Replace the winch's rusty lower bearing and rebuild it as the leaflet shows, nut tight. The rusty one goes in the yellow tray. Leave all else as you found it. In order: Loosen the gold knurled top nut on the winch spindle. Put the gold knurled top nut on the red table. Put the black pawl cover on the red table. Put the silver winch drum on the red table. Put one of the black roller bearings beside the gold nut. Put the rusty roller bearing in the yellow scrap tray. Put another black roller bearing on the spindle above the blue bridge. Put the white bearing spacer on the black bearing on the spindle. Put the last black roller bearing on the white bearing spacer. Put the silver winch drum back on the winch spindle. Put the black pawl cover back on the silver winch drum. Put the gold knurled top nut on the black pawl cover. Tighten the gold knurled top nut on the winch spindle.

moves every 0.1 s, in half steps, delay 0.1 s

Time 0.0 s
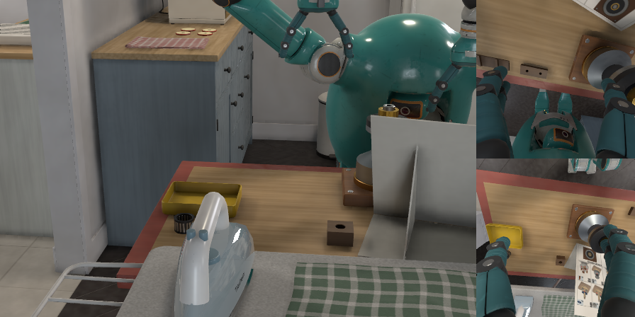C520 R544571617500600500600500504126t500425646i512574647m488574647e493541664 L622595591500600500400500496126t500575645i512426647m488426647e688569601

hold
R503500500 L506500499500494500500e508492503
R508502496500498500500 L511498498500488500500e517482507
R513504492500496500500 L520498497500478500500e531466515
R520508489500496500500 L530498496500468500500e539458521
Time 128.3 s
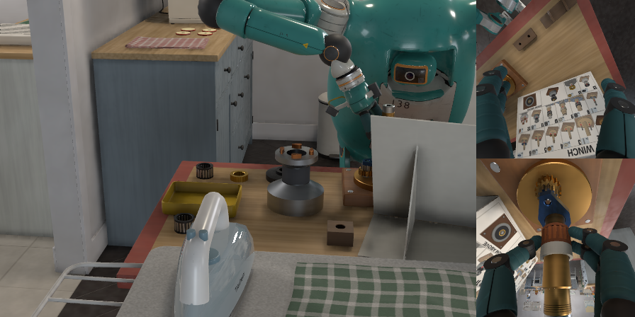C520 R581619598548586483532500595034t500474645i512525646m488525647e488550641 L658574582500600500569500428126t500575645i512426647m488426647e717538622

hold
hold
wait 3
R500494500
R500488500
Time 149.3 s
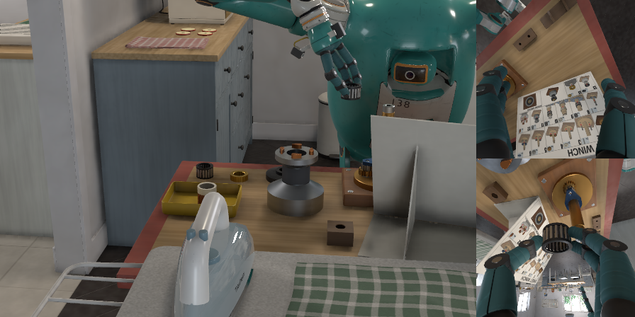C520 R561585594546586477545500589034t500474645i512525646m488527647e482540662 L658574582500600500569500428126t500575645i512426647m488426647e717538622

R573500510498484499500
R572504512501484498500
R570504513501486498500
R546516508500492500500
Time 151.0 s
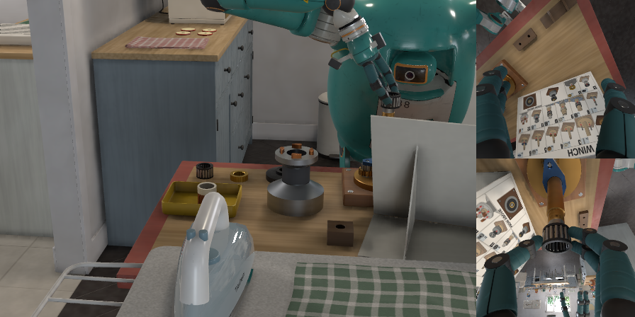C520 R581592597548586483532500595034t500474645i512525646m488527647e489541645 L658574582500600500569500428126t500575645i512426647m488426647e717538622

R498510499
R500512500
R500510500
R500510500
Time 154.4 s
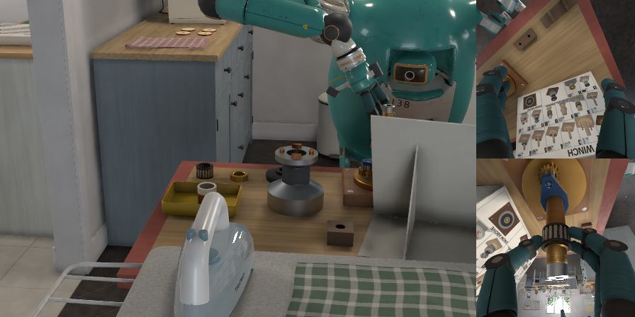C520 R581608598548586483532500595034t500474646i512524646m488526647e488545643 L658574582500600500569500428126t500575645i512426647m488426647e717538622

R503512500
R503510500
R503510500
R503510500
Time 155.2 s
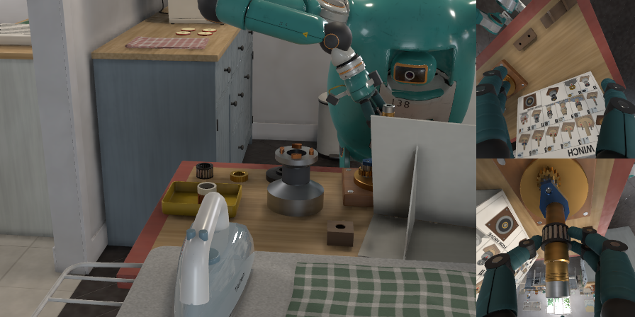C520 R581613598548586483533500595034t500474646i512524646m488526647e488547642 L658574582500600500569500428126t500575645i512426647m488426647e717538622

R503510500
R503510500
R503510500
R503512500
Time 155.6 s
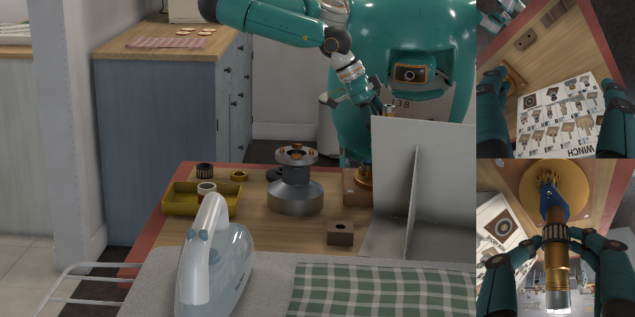C520 R581614598548586483532500595034t500474646i512524646m488526647e488548642 L658574582500600500569500428126t500575645i512426647m488426647e717538622

R503512500
R503512500
R503510500
R503510500
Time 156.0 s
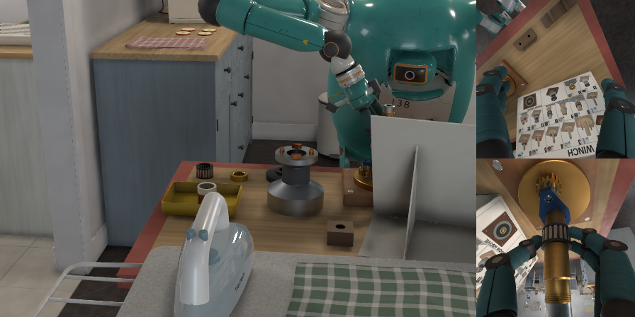C520 R581617598548586483532500595034t500474646i512524646m488526647e488549641 L658574582500600500569500428126t500575645i512426647m488426647e717538622

R501510498
R501512498
R501512498
R501510498
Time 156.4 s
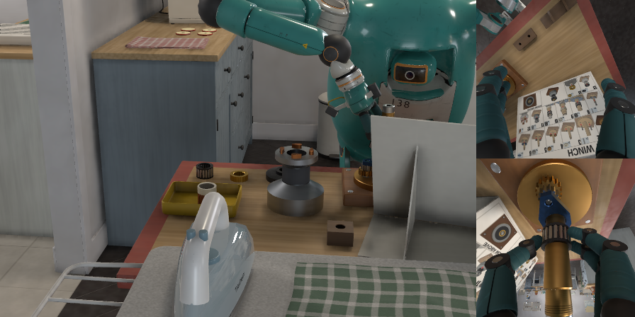C520 R581619598548586483532500595034t500474646i512524646m488526647e489550640 L658574582500600500569500428126t500575645i512426647m488426647e717538622

R503510500
R503510500
R503510500
R503510500
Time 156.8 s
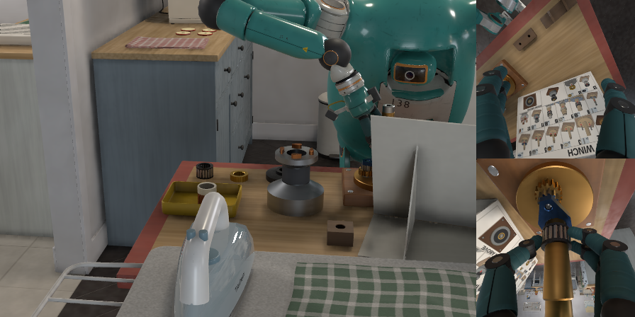C520 R581621598548586483532500595034t500474646i512524646m488526647e489551640 L658574582500600500569500428126t500575645i512426647m488426647e717538622

R503512500
R503512500
R503510500
R503506500
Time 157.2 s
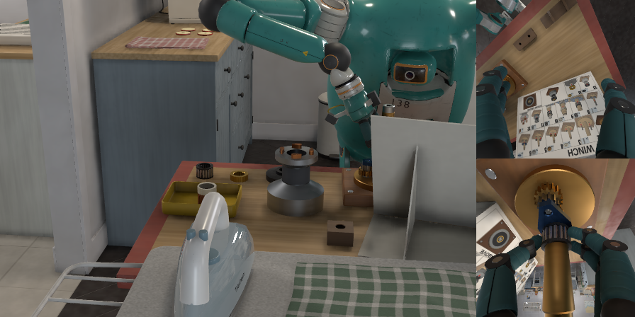C520 R581624598548586483532500595034t500474646i512524646m488526647e489552639 L658574582500600500569500428126t500575645i512426647m488426647e717538622

R503504500
R500500500
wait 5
Rt500509498i500495499m500493498
Rt500501500i500499500m500499500
Rt500499500i500501500m500501500
Rt500498500i500502500m500502500
Rt500497500i500504500m500503500
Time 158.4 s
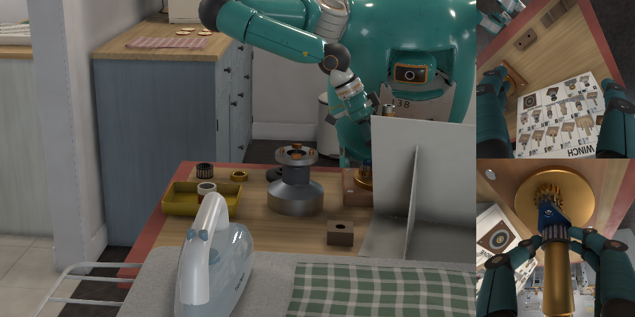C520 R581624598548586483532500595037t500472646i512526646m488527647e489552639 L658574582500600500569500428126t500575645i512426647m488426647e717538622

Rt500494500i500506500m500506500
Rt500490499i500510500m500509499
Rt500492499
hold
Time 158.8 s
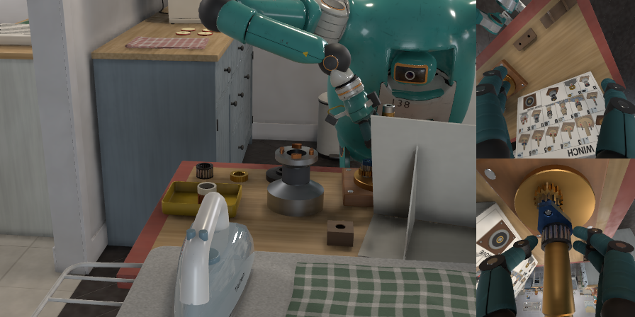C520 R581624597548586483532500595053t500464646i512533646m488534647e489552639 L658574582500600500569500428126t500575645i512426647m488426647e717538622

Rt500499500m500502500
hold
hold
R502482501
R499460502
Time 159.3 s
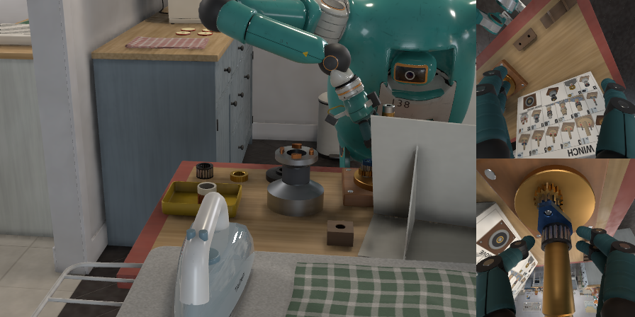C520 R581623598548586484532500595058t500462646i512537646m488537647e489552639 L658574582500600500569500428126t500575645i512426647m488426647e717538622

R488440504
R474430509
R458432514
R443440521
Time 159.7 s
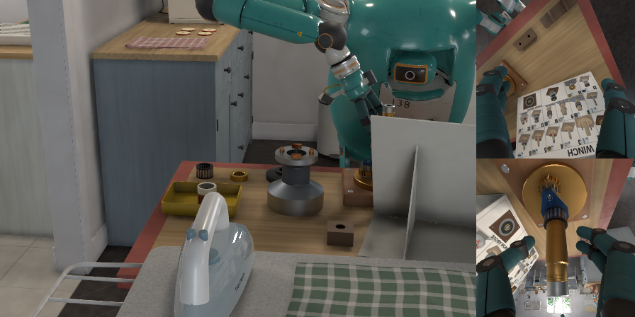C520 R577610599548586483532500595058t500462646i512537646m488537647e487547645 L658574582500600500569500428126t500575645i512426647m488426647e717538622

R436448521
R431454515500500503500
R424474500504504508500
R417492485506506512500
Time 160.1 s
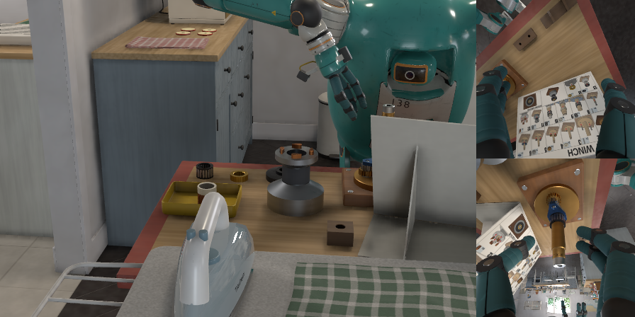C520 R562599602547587483533501594058t500462646i512537646m488537647e482542662 L658574582500600500569500428126t500575645i512426647m488426647e717538622

R415504479507508515500
R412506479507508517500
R415504481507508517500
R416504480506508516500
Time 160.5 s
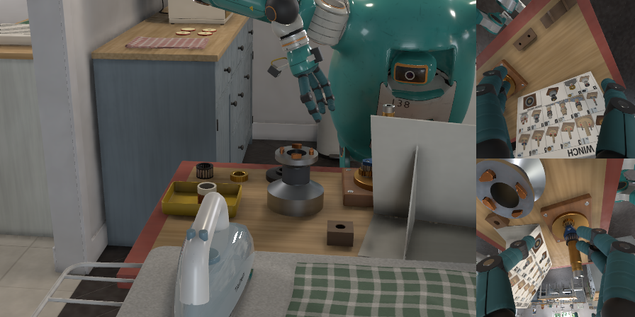C520 R543600598536592485538500592058t500462646i512537646m488537647e481541668 L658574582500600500569500428126t500575645i512426647m488426647e717538622

R416506480506508516500
R415506481507508517500
R415506479508508516500
R416506477508508516500
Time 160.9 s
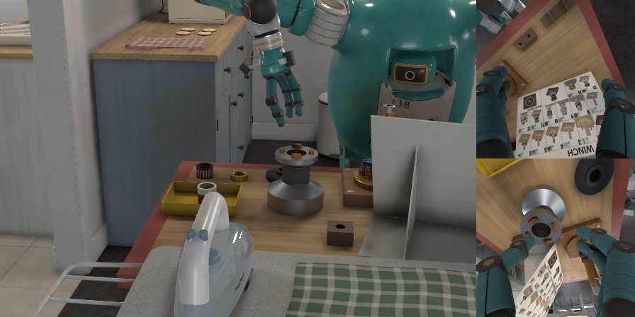C520 R524601594524596488544500590058t500462646i512537646m488537647e481540669 L658574582500600500569500428126t500575645i512426647m488426647e717538622

R415506479507508517500
R416504480508508516500
R418512481508508516500
R423524480507508515500
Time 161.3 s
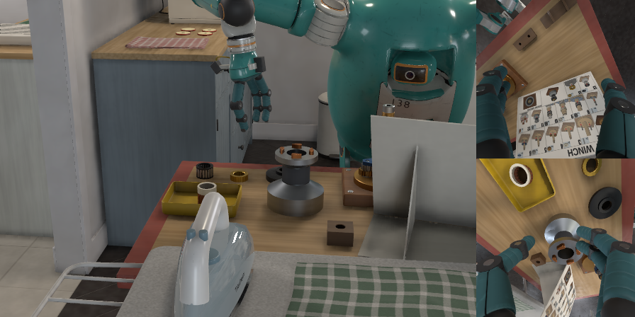C520 R506602589513599493549499587058t500462646i512537646m488537647e481542666 L658574582500600500569500428126t500575645i512426647m488426647e717538622

R430542482506510512500
R437554482505510511500
R438560480505510511500e505514469
R442562481506510509500e506514467
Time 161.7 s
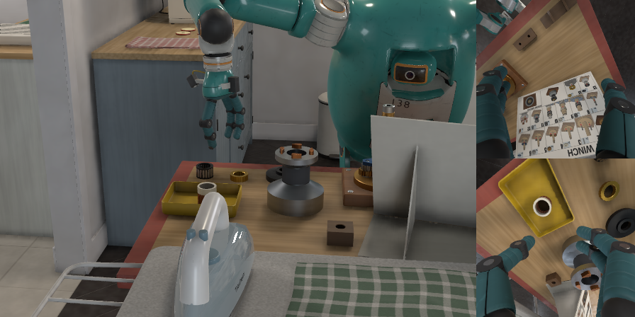C520 R490612585504600498555500583058t500462646i512537646m488537647e481545661 L658574582500600500569500428126t500575645i512426647m488426647e717538622

R463570486503508507500e505514472
R483580496e501522478
R494568501e500518486
R496550502
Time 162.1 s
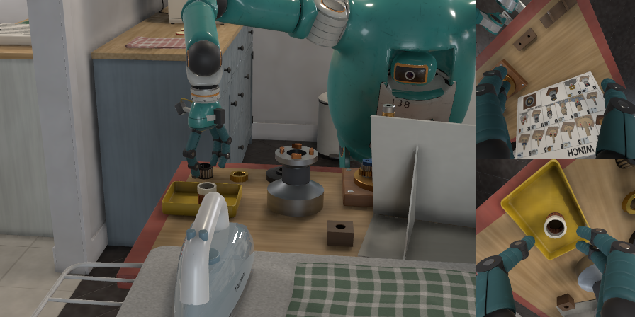C520 R483628583500600500559500581058t500462646i512537646m488537647e482548655 L658574582500600500569500428126t500575645i512426647m488426647e717538622

R500522500
hold
R499500502
hold
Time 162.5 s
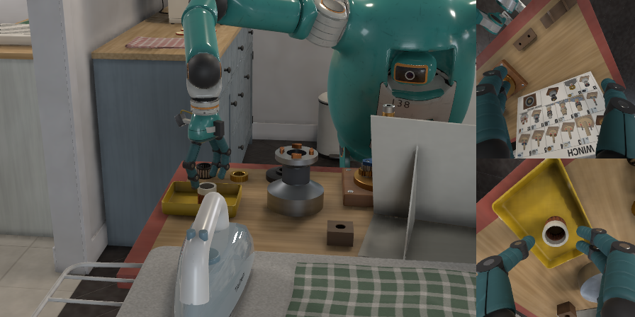C520 R483632583500600500559500581058t500462646i512537646m488537647e482550654 L658574582500600500569500428126t500575645i512426647m488426647e717538622

R500500500
hold
R500502500t500502500i500499500m500499500
R500508500t500506499i500496500m500495500
R501514498t500502500i500499500m500498500
R502518497t500507499i500494500m500494499
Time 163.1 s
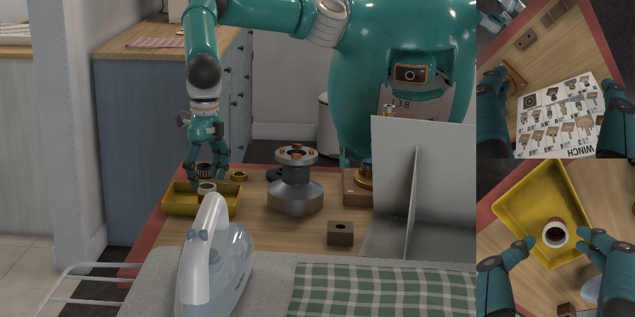C520 R483633583500600500559500581055t500464645i512536646m488536647e482550654 L658574582500600500569500428126t500575645i512426647m488426647e717538622

R502520497t500499500i500500501m500499500
R501516498m500501500
R500510500i500502500
hold
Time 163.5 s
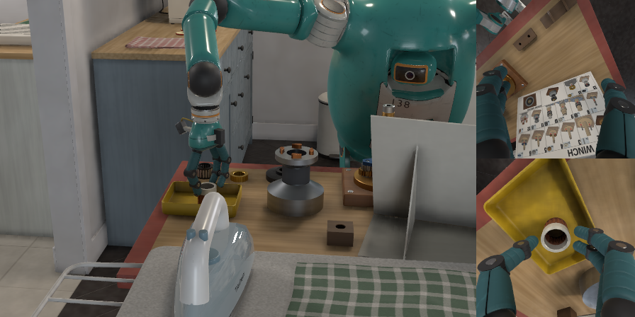C520 R483637582500600500559500581050t500466645i512534647m488533646e482552652 L658574582500600500569500428126t500575645i512426647m488426647e717538622

hold
hold
Rt500505500i500495500m500495500
hold
Ri500495500
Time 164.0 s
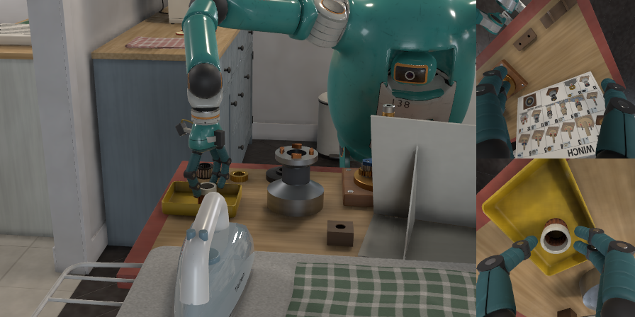C520 R483638582500600500559500581048t500467645i512533647m488532646e482552652 L658574582500600500569500428126t500575645i512426647m488426647e717538622

Rt500504500i500495500m500495500
Rt500504500i500495500m500495500
Rt500504500i500495500m500495500
Rt500504500i500495500m500496500
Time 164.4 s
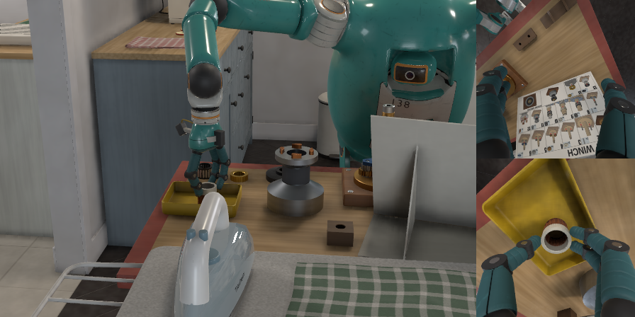C520 R483638582500600500559500581038t500472645i512527647m488527646e482552652 L658574582500600500569500428126t500575645i512426647m488426647e717538622

Rt500499500i500500499m500495500
Rt500502500i500498500m500499500
Rt500507499i500495499m500497499
Rt500509498i500493499m500496499
Rt500507498i500495499m500496499
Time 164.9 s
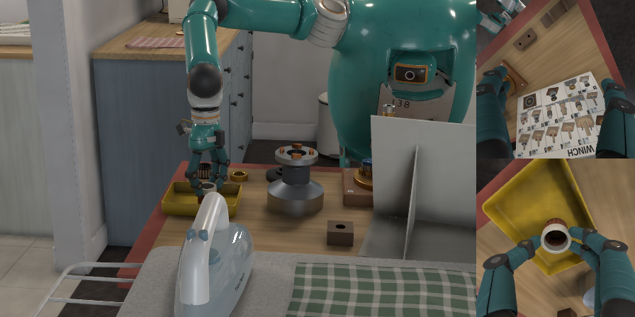C520 R483637582500600500559500581035t500473646i512526647m488525647e482552652 L658574582500600500569500428126t500575645i512426647m488426647e717538622

Rt500507498i500494499m500495499
Ri500493498
hold
hold
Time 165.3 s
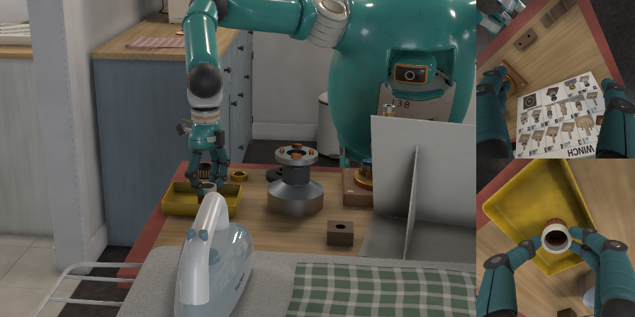C520 R483637582500600500559500581035t500473645i512526647m488525647e482552652 L658574582500600500569500428126t500575645i512426647m488426647e717538622

R500484500
R500464500
R500440500
R503428500
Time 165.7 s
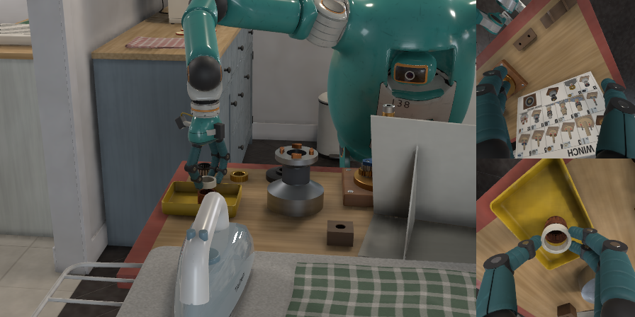C520 R483632583500600500559500581035t500473645i512525647m488525647e482551653 L658574582500600500569500428126t500575645i512426647m488426647e717538622

R513426502502498501500
R528430505502494501500
R541436507500494500500
R550442506501494498500
